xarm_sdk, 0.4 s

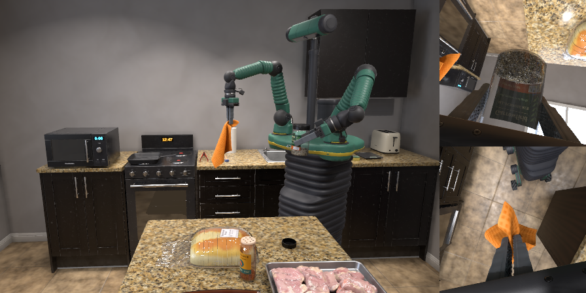R 435 -275 1321, 0 0 -100, 1 100 0, 6. L 505 282 1292, 54 -69 -48, 79 61 0, 74. Base. Camera 1607 1163 1544, -59 -78 -20, -80 61 -1
right.set_servo_cartesian([435.0, -275.2, 1321.3, 179.7, -0.1, 179.6])
right.set_gripper_position(48)
left.set_servo_cartesian([505.4, 281.7, 1292.4, 179.9, 61.6, 127.7])
left.set_gripper_position(573)
base.move(0.0, 0.0, 0.0)

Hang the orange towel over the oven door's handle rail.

right.set_servo_cartesian([433.9, -273.5, 1322.0, 179.9, -0.1, 179.6])
right.set_gripper_position(47)
left.set_servo_cartesian([504.1, 283.1, 1292.9, 179.9, 61.7, 127.7])
left.set_gripper_position(429)
base.move(-16.8, -62.1, -7.1)
